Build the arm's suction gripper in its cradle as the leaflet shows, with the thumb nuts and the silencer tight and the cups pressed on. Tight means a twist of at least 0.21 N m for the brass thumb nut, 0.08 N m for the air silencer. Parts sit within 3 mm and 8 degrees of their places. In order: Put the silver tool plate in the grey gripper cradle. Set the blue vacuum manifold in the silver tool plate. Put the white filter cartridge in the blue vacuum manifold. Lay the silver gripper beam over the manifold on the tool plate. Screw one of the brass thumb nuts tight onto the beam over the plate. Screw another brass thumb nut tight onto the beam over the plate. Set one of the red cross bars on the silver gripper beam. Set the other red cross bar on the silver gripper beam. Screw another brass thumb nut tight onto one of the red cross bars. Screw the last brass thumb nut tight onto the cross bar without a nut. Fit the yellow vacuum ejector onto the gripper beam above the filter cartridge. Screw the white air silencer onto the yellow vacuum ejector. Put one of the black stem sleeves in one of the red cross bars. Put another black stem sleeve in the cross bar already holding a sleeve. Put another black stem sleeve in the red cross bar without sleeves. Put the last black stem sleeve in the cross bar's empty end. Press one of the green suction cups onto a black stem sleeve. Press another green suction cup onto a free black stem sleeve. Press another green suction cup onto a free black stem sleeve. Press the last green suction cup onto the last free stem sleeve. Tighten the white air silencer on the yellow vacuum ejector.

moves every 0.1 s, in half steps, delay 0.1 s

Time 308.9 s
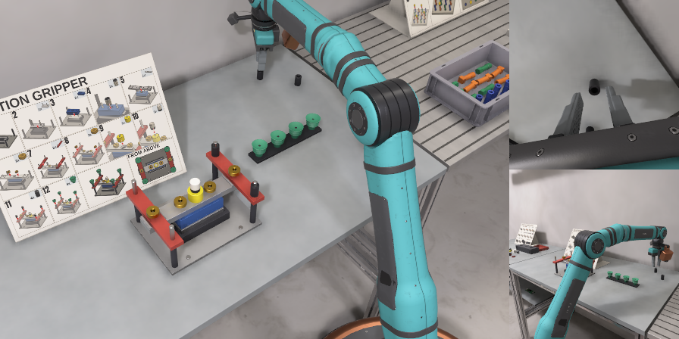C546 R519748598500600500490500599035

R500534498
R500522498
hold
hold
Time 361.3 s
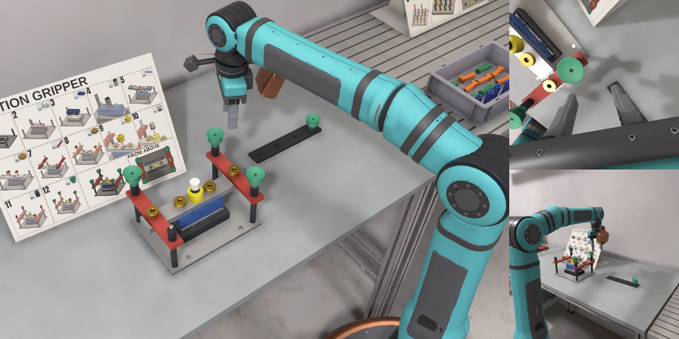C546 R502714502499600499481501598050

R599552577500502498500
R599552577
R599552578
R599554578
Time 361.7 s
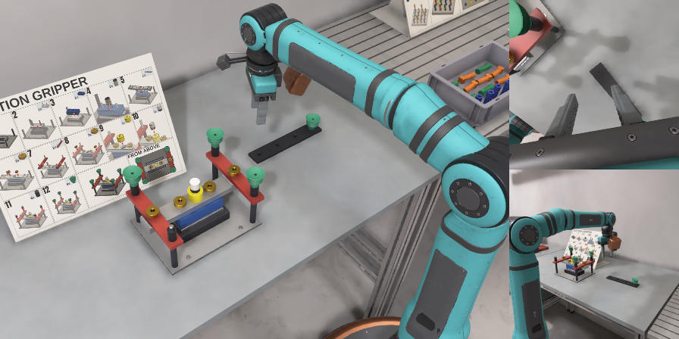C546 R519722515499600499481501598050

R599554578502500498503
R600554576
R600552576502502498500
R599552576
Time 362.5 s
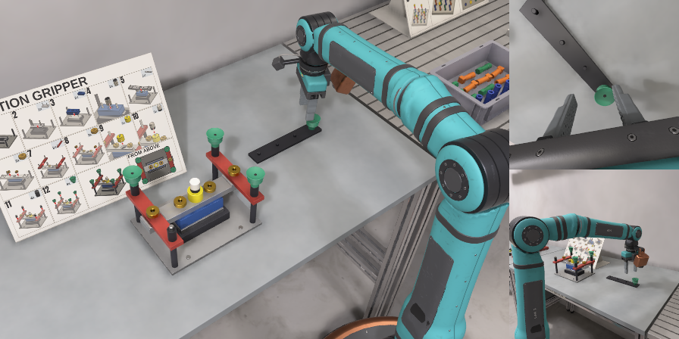C546 R550740539499600499482501598053

hold
R508502503
hold
hold
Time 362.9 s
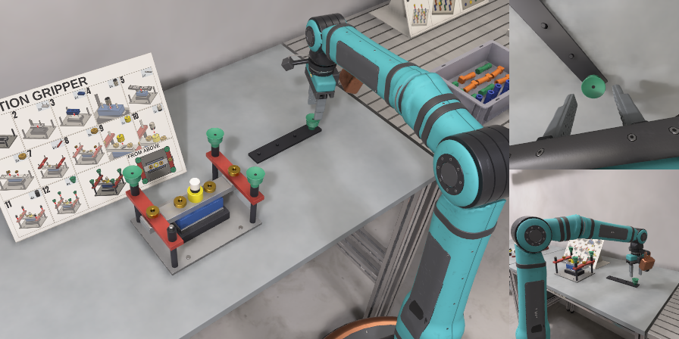C546 R553741542500600500482500598053

hold
R498498498
hold
R496498497
R494498497
hold
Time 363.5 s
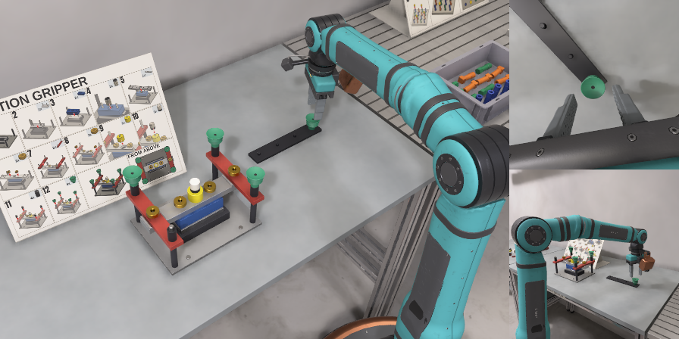C546 R553742542500600500482500598053

hold
hold
R501500496
R503516496
R503532494
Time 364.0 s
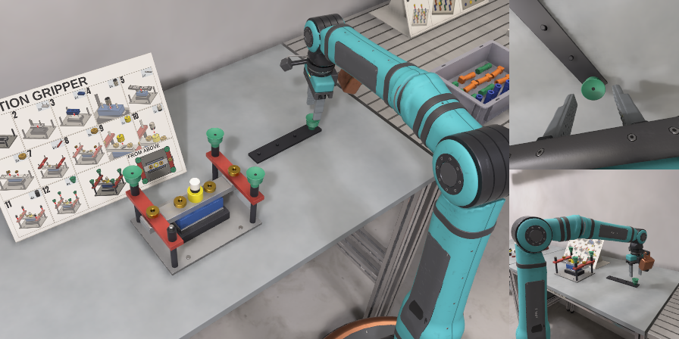C546 R553742542500600500482500598053

R503542496
R503542496
R503532496
R501522496
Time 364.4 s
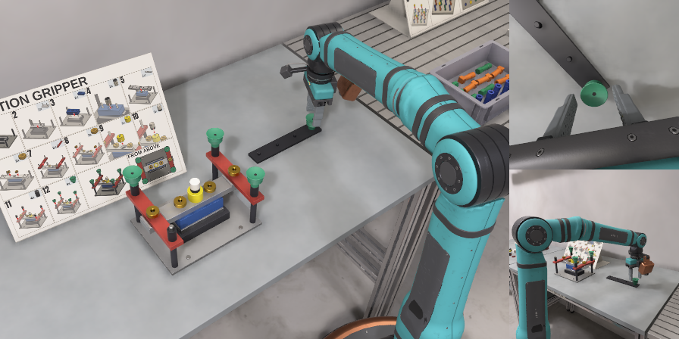C546 R553748541500600500482500598053

hold
hold
hold
R500498498500500500470
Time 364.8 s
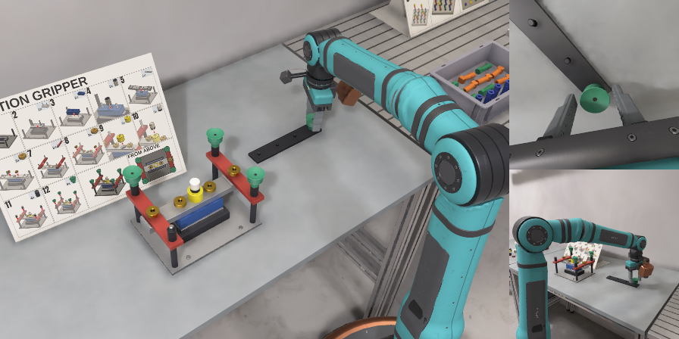C546 R553751541500600500482500598053

hold
hold
hold
R500498498
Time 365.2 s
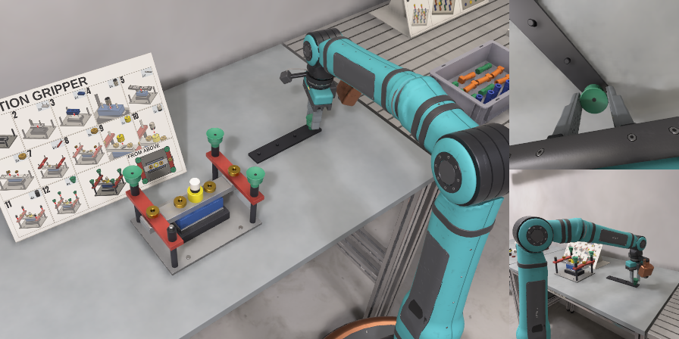C546 R553751541500600500482500598034

hold
hold
R497474493
R492450486
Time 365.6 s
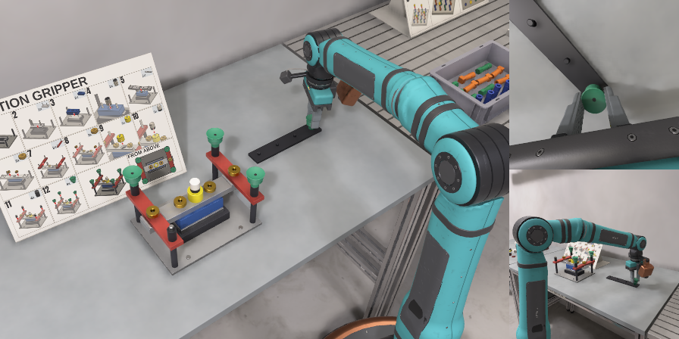C546 R553751541500600500482500598031

R471432458
R450430428
R434434405
R425438395
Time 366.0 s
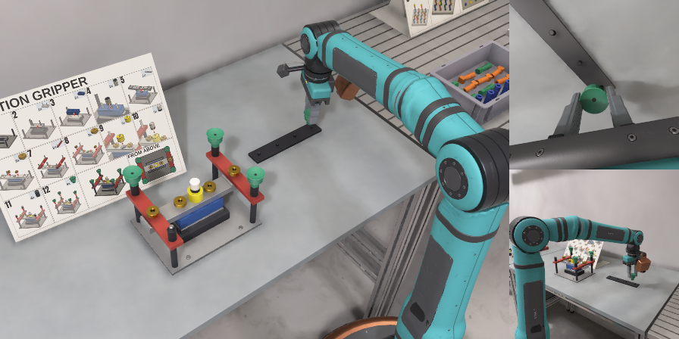C546 R549742536500600500482500598035

R424442393
R424444393500502500500
R424442391
R424442391
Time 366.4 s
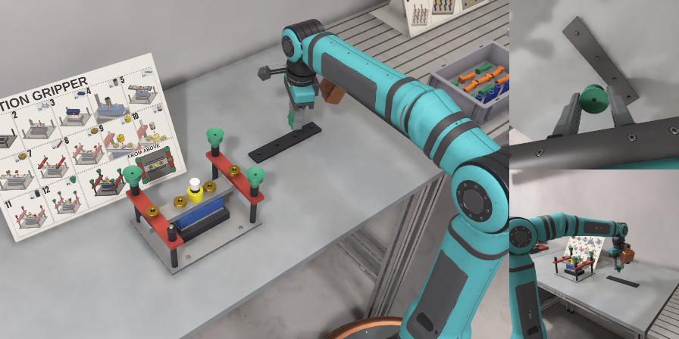C546 R535731517501600501483500599037

R423442391
R423444392
R425442392
R425442392
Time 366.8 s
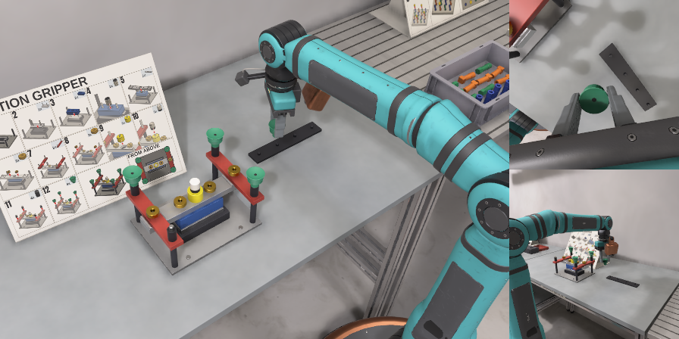C546 R524723502501600501483499599038

R425442392
R423442392498502502500
R423442392
R423448392
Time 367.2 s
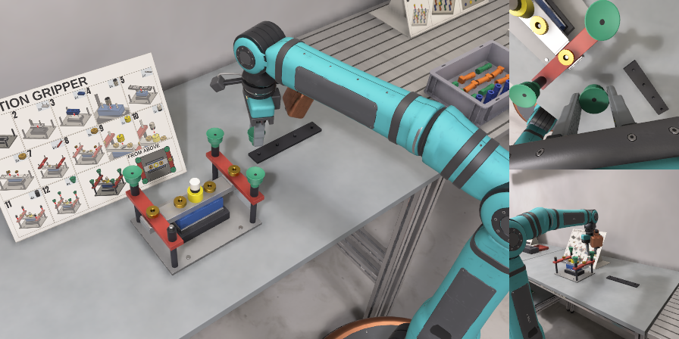C546 R511714484501600501484499599038

R422464390
R421484386
R419502384
R417512384
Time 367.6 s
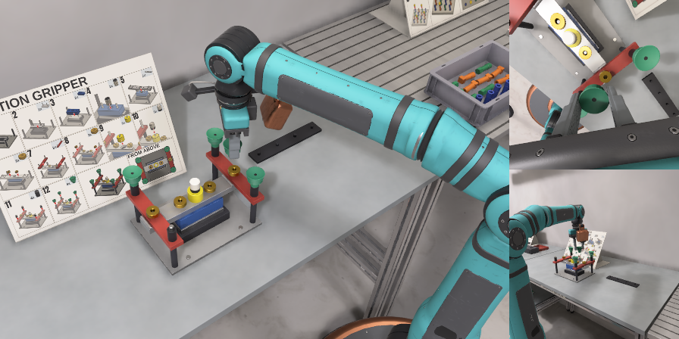C546 R498708466501600501484500599038

R417516384
R417518386
R417518384498502502500
R420520388
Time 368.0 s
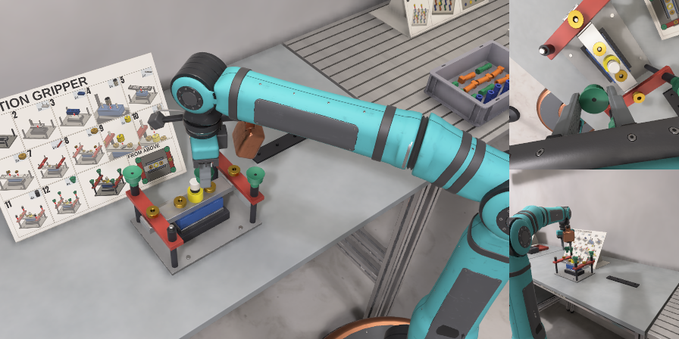C546 R483710445501600501484499599038

R434520405
R450522428
R472514457
hold
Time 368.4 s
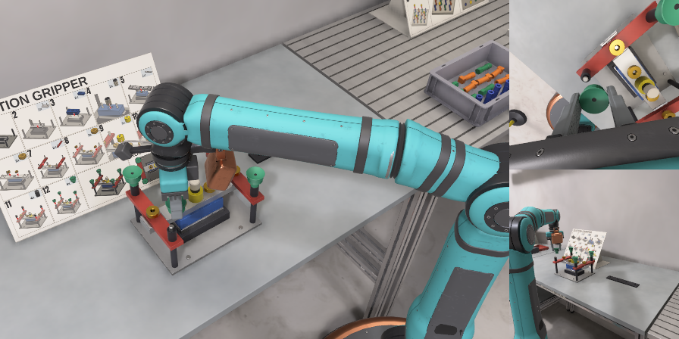C546 R472714430501600500485500599038

hold
hold
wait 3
R506498501
hold
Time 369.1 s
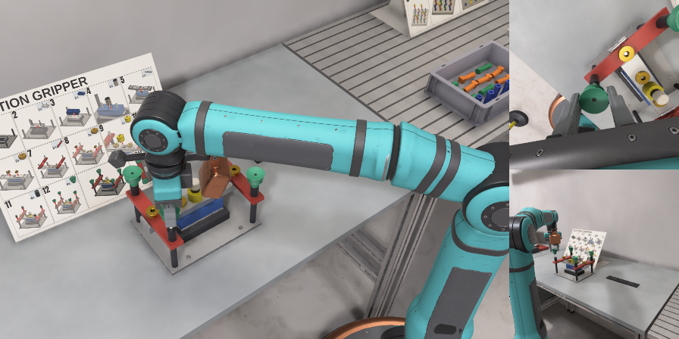C546 R471715429500600500485500599038

hold
hold
hold
R502506500
R500514500502500500500
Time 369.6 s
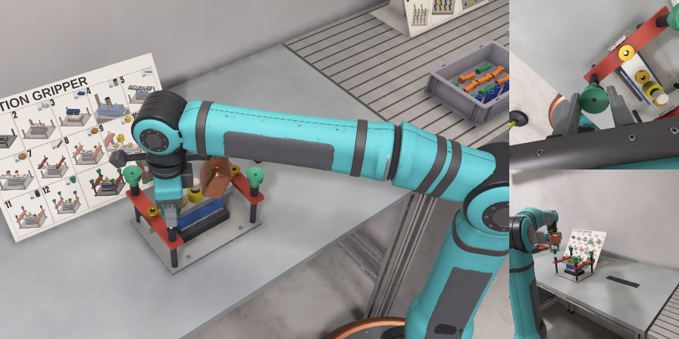C546 R471715429500600500485500599038

R500518500
R500518500
R502516500
R502516498
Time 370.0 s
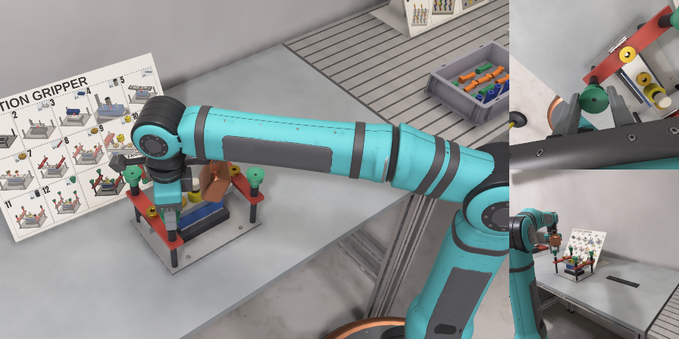C546 R471718429500600500485500599038

R502516498
R502520500
R502518500
R504518501
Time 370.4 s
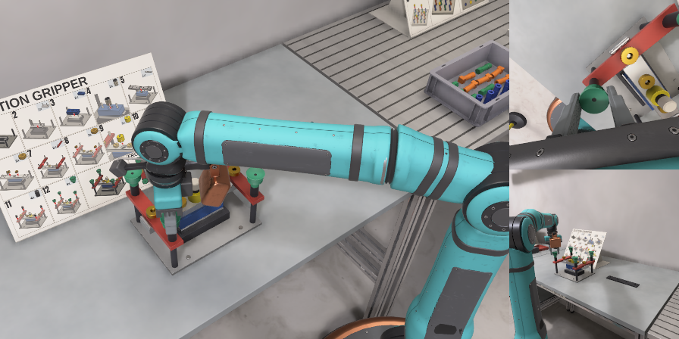C546 R471720429500600500485500599038

hold
hold
R502504500
R502494500
